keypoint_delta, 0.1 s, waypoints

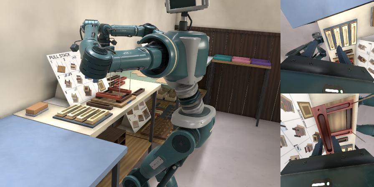R -193 295 1405, 0 100 0, 92 0 -39, 30. L -193 268 1027, 0 100 0, -61 0 79, 66. Base. Camera 493, 2 30 95, 100 -6 0

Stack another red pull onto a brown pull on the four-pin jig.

R501509500508500496489500504 L499501500 B500500500
